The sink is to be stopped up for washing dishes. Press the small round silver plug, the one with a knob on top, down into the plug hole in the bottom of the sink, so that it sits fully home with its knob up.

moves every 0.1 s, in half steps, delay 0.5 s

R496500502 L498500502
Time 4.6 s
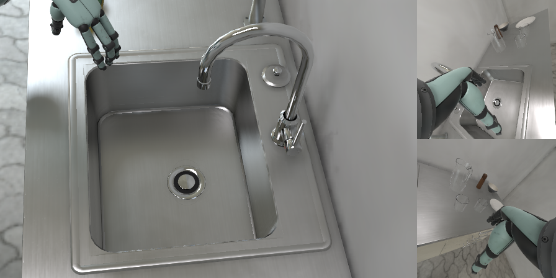C557 R414722308499600500580501439096t515488623i521606624m504606625r487607622e328703282 L454715436501600500421501561096t515512623i521394624m504394625r487393622e402730493

hold
R498498502 Li501500500r500511501
Li502500500m501500500r500542494
Lm502500500r502564467
Li502500500r503552448
Lr503524455
Lr501503476
Lr500500492
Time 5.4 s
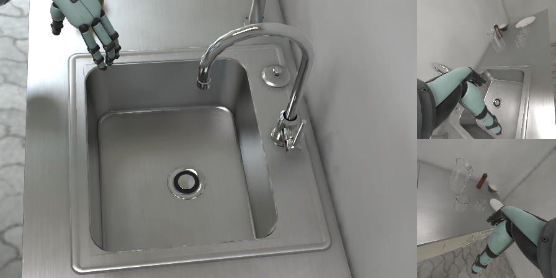C557 R414722308499600500580501439096t515488623i521606624m504606625r487607622e328703282 L454715436501600500421501561096t515512623i522395624m504394625r487400622e402730493

Lr500500496
L511508507500498498500r500500498
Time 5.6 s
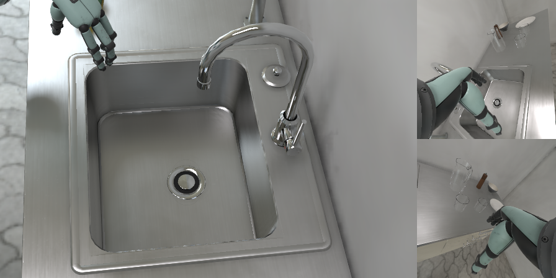C557 R414722308499600500580501439096t515488623i521606624m504606625r487607622e328703282 L454715436501600500421501561096t515512623i523395624m505394625r488449603e402730493

L533522513500492496500
L556536522501486494500
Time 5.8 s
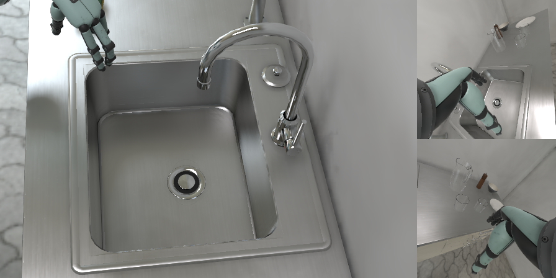C557 R414722308499600500580501439096t515488623i521606624m504606625r487607622e328703283 L454715436501600500421501561096t515512623i524395624m506394625r490460572e402730493

L574544527501482492500
L581550530501478488500
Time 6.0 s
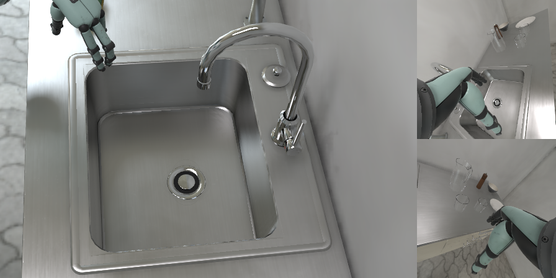C557 R414722308499600500580501439096t515488623i521606624m504606625r487607622e328703283 L454715436501600500421501561096t515512623i524395624m506394625r490460568e402730493

L581552530501472486500
L579552530502470484500
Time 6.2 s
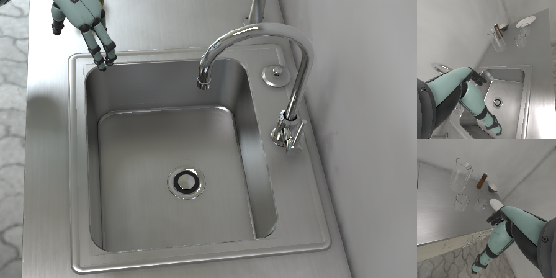C557 R414722308499600500580501439096t515488623i521606624m504606625r487607622e328703283 L456716436502600500420501560096t515512623i524395624m506394625r490460566e402731493

L579552532502470484500
L581552532502468484500
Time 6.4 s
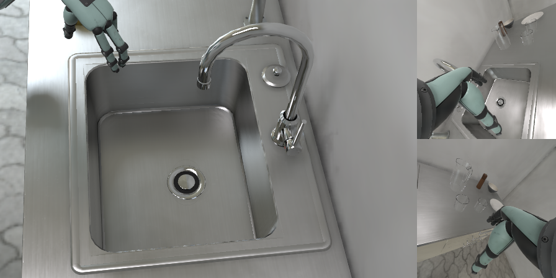C557 R414722308499600500580501439096t515488623i521606624m504606625r487607622e328703283 L462719438503600500417503556096t515512623i524395624m506394625r490460566e403733493

L579552532502466482500
L575552531502466482500
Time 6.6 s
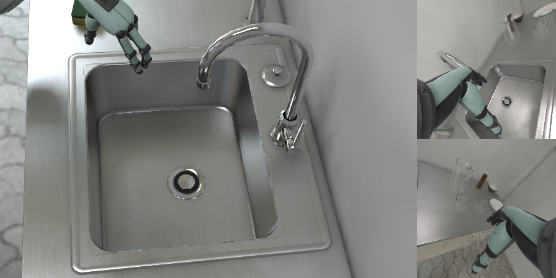C557 R414722308499600500580501439096t515488623i521606624m504606625r487607622e328703283 L472725441507600501413506549096t515512623i524395624m506394625r490460566e404737493

L575552533502468482500
L575550535502468482500
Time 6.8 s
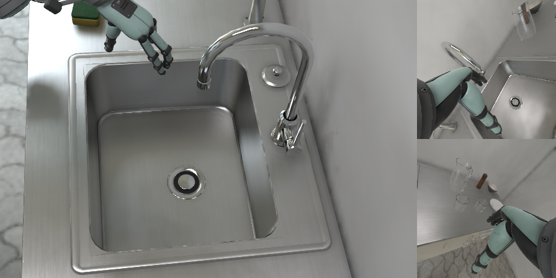C557 R414722308499600500580501439096t515488623i521606624m504606625r487607622e328703282 L483732445513599503408511536096t515512623i524395624m506394625r490460566e405741493

L577552540502468482500
L573552539502472484500e525448468
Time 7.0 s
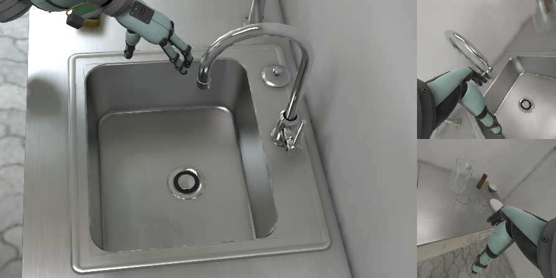C557 R414722308499600500580501439096t515488623i521606624m504606625r487607622e328703282 L491736448517598505405515528096t515512623i524395624m506394625r490460566e405742493

L571550539501476486500
L567548539499478488500
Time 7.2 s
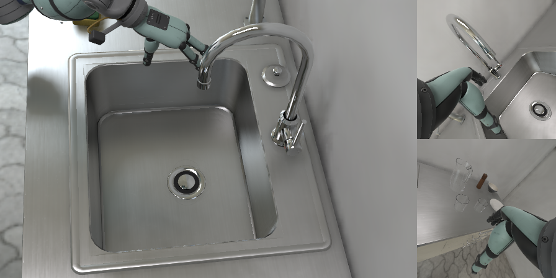C557 R414722308499600500580501439096t515488623i521606624m504606625r487607622e328703282 L502744452523597509403522513096t515512623i524395624m506394625r490460566e406743493

L562546540499480488500
L555542537501488490500
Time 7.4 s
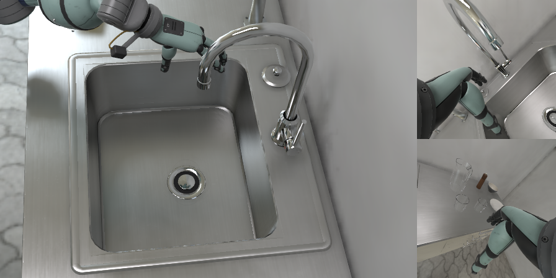C557 R414722308499600500580501439096t515488623i521606624m504606625r487607622e328703282 L511749456527595512404527501096t515512623i524395624m506394625r490460566e407740491

L549538537501494494500
L537532534
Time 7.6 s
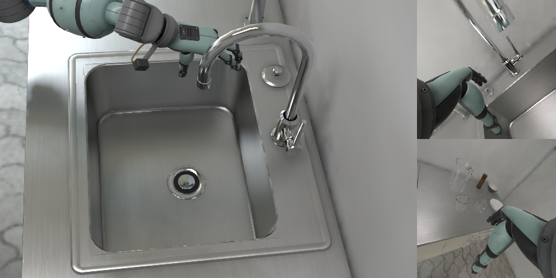C557 R414722308499600500580501439096t515488623i521606624m504606625r487607622e328703282 L520755460530594516406532491096t515512623i524395624m506394625r490460566e409736489

L526522527
L512512517
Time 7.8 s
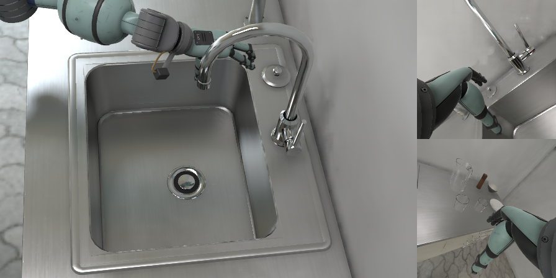C557 R414722308499600500580501439096t515488623i521606624m504606625r487607622e328703282 L528761464532593518408535484096t515512623i524395624m506394625r490460566e412732484

L501502508
hold
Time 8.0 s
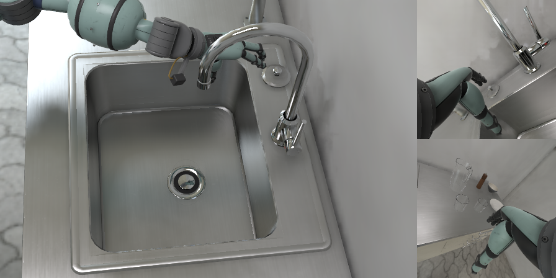C557 R414722308499600500580501439096t515488623i521606624m504606625r487607622e328703282 L535766468534592520409538480096t515512623i524395624m506394625r490460566e415730480

L492496501
hold
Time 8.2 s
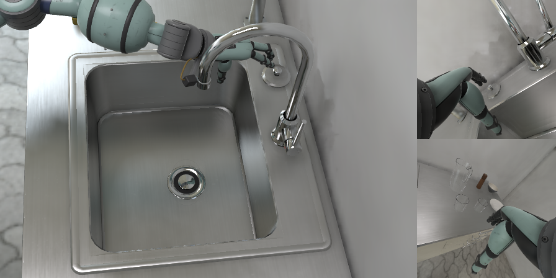C557 R414722308499600500580501439096t515488623i521606624m504606625r487607622e328703282 L538769471534592520410538480096t515512623i524395624m506394625r490460566e417730478

L500500502
L512502501
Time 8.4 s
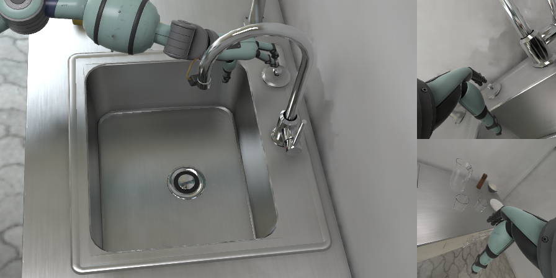C557 R414722308499600500580501439096t515488623i521606624m504606625r487607622e328703282 L541771473534592520410538480096t515512623i524395624m506394625r490460566e418730476

L518504500
L518508502
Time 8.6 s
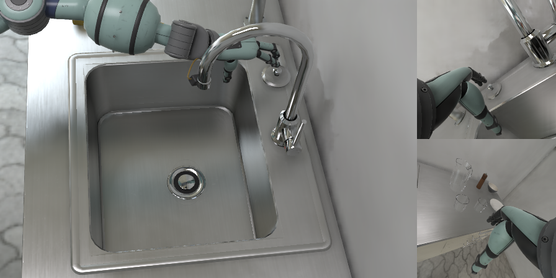C557 R414722308499600500580501439096t515488623i521606624m504606625r487607622e328703282 L541771473535592520410538480096t515512623i524395624m506394625r490460566e419730475

L514514505500500500500
L507522507
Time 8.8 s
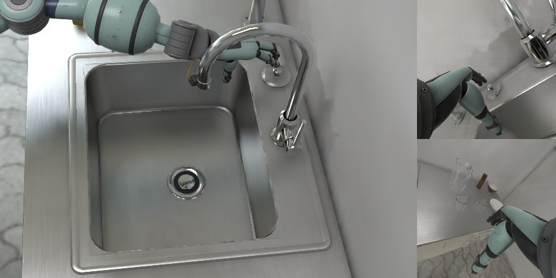C557 R414722308499600500580501439096t515488623i521606624m504606625r487607622e328703282 L541771473535592520410539480096t515512623i524395624m506394625r490460566e418730475

L500522504
L492520501e517514468
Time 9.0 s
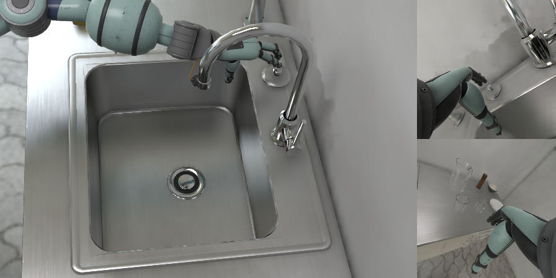C557 R414722308499600500580501439096t515488623i521606624m504606625r487607622e328703282 L544772473535592520410538480096t515512623i524395624m506394625r490460566e422730470

L484512498e512500477
L478504496e503496490
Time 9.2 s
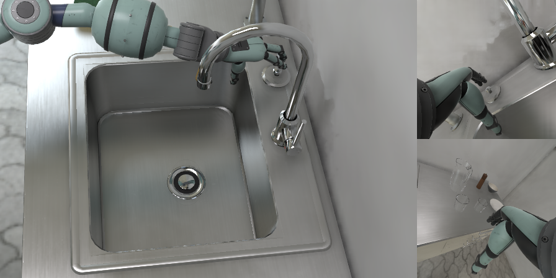C557 R414722308499600500580501439096t515488623i521606624m504606625r487607622e328703282 L547773473534592520410538480096t515512623i524395624m506394625r490460566e424732466

L470498497
L464498497
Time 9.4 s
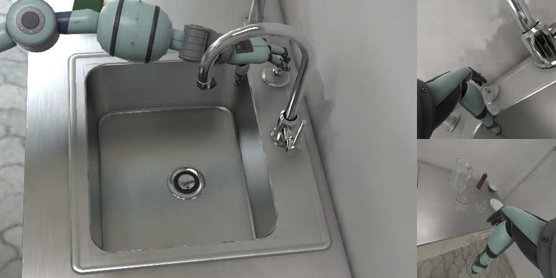C557 R414722308499600500580501439096t515488623i521606624m504606625r487607622e328703282 L549776474534592520410538480096t515512623i524395624m506394625r490460566e426734464

L462498496
L462498494
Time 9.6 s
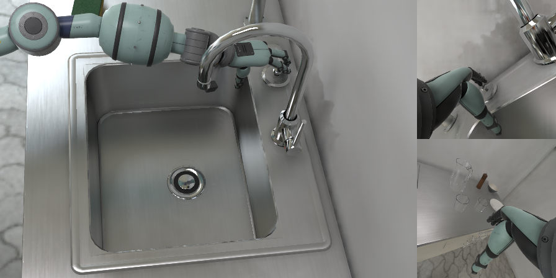C557 R414722308499600500580501439096t515488623i521606624m504606625r487607622e328703282 L549779474534592520410538480096t515512623i524395624m506394625r490460566e425733464

L464498497
L468498497
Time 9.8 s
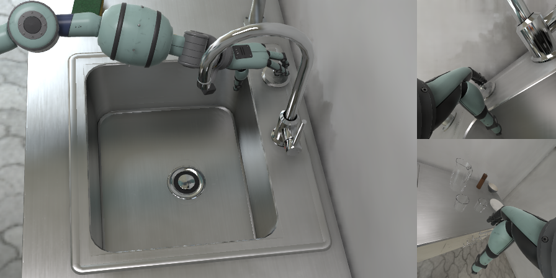C557 R414722308499600500580501439096t515488623i521606624m504606625r487607622e328703283 L547779473535592520410538480096t515512623i524394624m506394625r490460566e424731467

L476498498
L484498500
